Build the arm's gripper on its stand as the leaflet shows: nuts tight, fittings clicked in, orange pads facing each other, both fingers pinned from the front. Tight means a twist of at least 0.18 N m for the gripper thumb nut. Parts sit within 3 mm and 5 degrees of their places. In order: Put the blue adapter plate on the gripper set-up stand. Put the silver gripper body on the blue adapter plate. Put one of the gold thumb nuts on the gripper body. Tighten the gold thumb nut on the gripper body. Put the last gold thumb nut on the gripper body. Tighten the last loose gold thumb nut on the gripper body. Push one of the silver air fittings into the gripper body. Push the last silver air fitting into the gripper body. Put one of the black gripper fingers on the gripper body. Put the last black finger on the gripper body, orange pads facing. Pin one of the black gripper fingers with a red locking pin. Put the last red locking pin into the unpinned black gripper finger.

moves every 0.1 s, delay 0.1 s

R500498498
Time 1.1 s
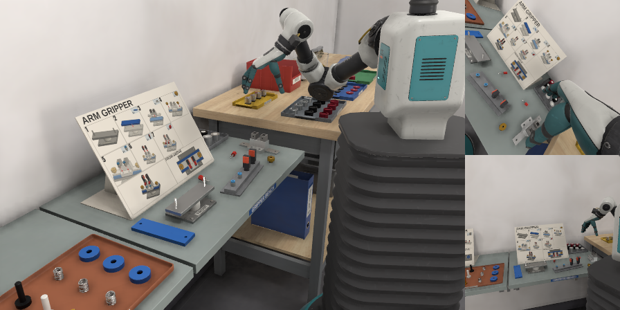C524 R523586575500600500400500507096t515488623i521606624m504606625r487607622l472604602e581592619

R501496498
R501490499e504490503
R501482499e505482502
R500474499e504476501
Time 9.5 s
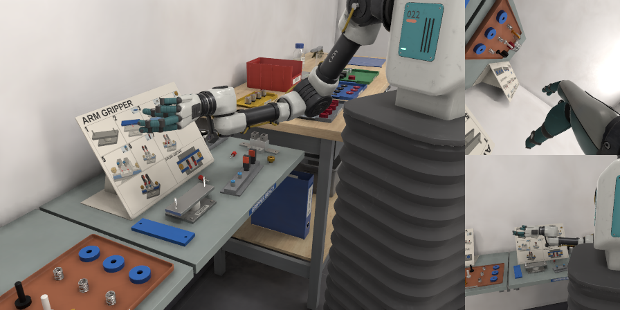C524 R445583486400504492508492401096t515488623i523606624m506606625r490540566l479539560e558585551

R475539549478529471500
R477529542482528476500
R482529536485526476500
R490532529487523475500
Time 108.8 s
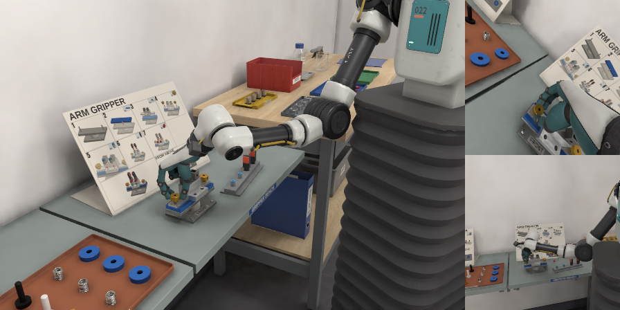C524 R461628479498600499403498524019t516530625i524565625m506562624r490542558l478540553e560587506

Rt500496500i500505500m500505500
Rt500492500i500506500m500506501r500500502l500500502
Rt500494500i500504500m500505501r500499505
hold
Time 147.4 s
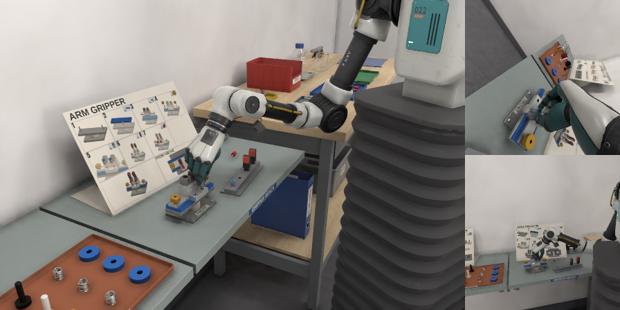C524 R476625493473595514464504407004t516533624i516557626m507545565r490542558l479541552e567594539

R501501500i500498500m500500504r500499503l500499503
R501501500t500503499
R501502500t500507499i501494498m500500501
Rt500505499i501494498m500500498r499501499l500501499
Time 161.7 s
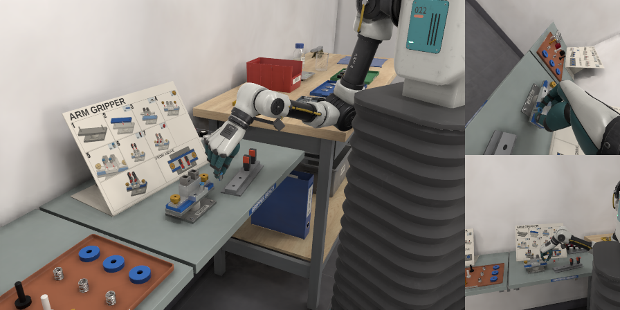C524 R487623499476596516445500417002t516535624i516558625m507545563r490542556l478542551e579597545

R465490470i501489496
R475505482500500501500t501510497
R487518491500500502500i501490497
R496515497
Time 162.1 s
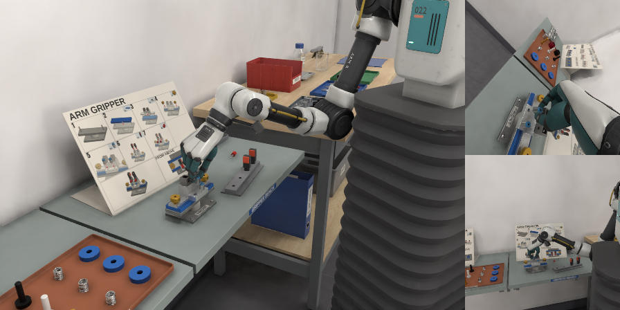C524 R474620486476596518441501419002t516535624i516558625m507545563r490542556l478542551e568594526

hold
Rt501509498i502491497
Rt501508498
R501499500t500507498i501493498
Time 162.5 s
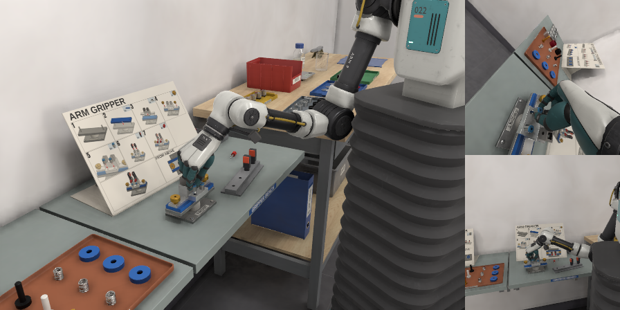C524 R472624485475595518441500419002t516535624i516559625m507545563r490542556l478542551e568594525

R502501502498500501500t500506498i500494498m500500501
R503502504496500502500t500505498i500495498m500500502r500500501l500499501
Rt501504499i501496499m500499503r500500502
R502499501t501505499i501495499l501499502
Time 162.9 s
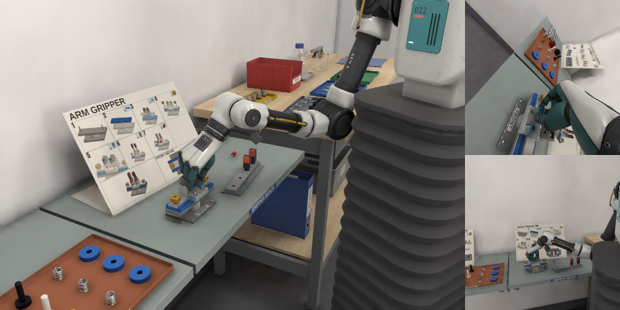C524 R473625486474595515441497419003t516534624i516559625m507545563r490542556l478542551e570595527

R502500500t501509497i502490497m500500501l501500501
R501502499t500510497m500501499r500500499l500501500
R500502499t500509498i501491497m500501498l500501499
Rt501507498i501492497
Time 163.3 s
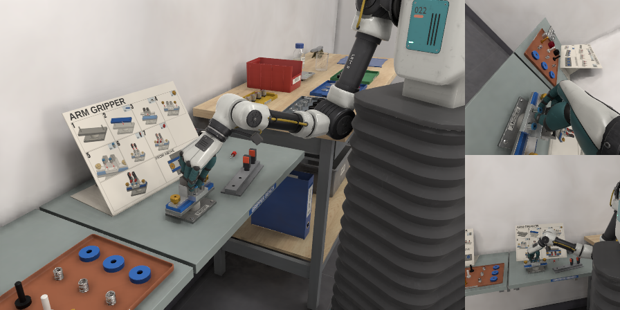C524 R473626486473595514441496419002t516535624i516559625m507545565r490542558l478541553e570595528

R501501500
Rt502506498i501493498
hold
Rt501509498i501490497
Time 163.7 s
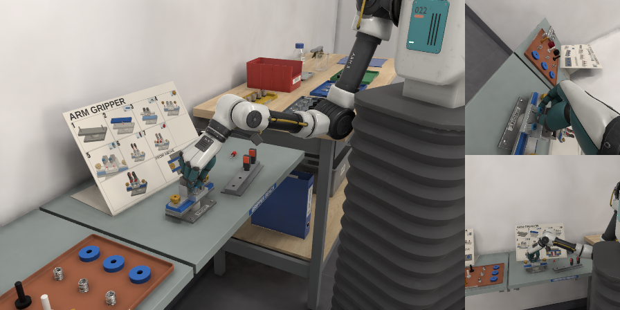C524 R473626486473595514441496419002t515535624i516559625m507545564r490542557l478542552e570595528

Ri501489496r500501499
R501499500t502509498l500500499
R501497500t502508498i501491497m500500499
R501496500t502508498i501493498
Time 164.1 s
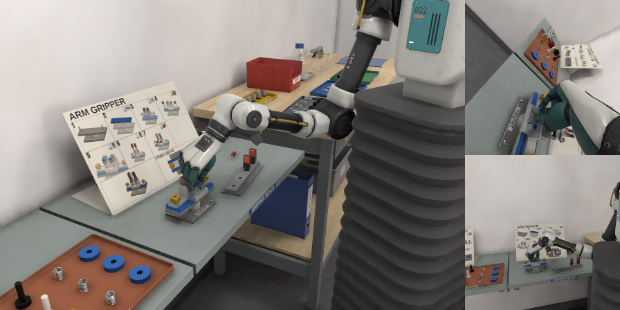C524 R473626486473595514441496419002t515534624i516558625m507545563r490543556l478542551e570595528

R501495499t501507498i501494498m499500500
Rt501506498i501495498m500500501r500499501l501500501
R501497499t500505499i500495499m500499502r500499502l501499502
Rt500504499i500496499m500499503
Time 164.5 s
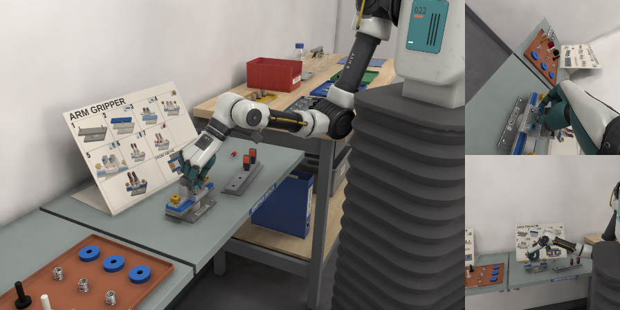C524 R473625486473595514441496419003t516534624i516558625m506545563r490543556l478542551e570595528

Rt500507498i501492498
Rt500505498i501494498m500500501
R500499499501500500500t500504499i500496499m500500501r500500501l500500501
R500500498502500501500t500503499i500497499m500500502r500499502l500500502
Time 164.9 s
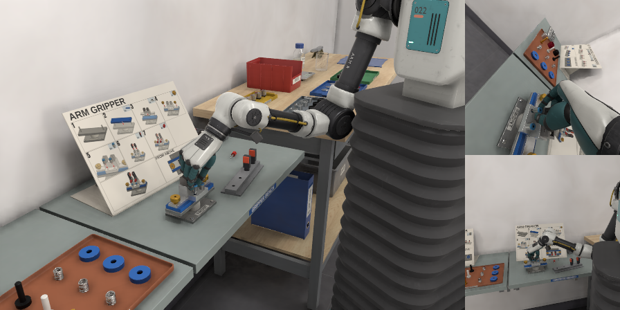C524 R473625486473595514441496419002t516534624i516559625m506544566r490542558l479541553e570595528

R501501498502500501500t501505499i501496499
R501502499
R501502500t500504499
R501501500
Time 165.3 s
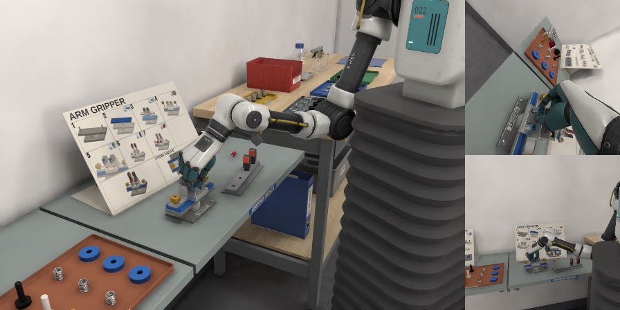C524 R473626486473595517441497419003t516534624i516559626m506544568r490541560l478541555e570595527

Rt500503499i500496499m500500501r500500501
Rl501499501
Ri500497499m500500501
Rm500500501r500500501
